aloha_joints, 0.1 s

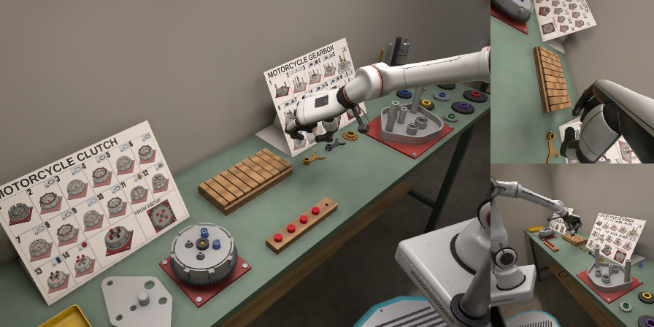R joints -31 -5 121 10 25 -58, 525 302 967, 32 -12 -94, 45 89 4, 16, tips 25 40 154, 24 93 156, 9 62 105, -14 57 94, -30 55 84. Torso joints 415. Base. Camera -409 842 1727, 74 -26 -63, -34 -94 -1
[-0.543, -0.086, 2.114, 0.181, 0.428, -1.006, 0.11, 0.025, 0.040, 0.154, 0.024, 0.093, 0.156, 0.009, 0.062, 0.105, -0.014, 0.057, 0.094, -0.030, 0.055, 0.084, 0.415, 0.000, 0.000, 0.000]

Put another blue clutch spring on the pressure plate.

[-0.544, -0.086, 2.114, 0.176, 0.427, -1.001, 0.11, 0.025, 0.041, 0.154, 0.024, 0.093, 0.156, 0.008, 0.062, 0.105, -0.014, 0.057, 0.094, -0.030, 0.056, 0.084, 0.415, 0.014, -0.025, 0.000]
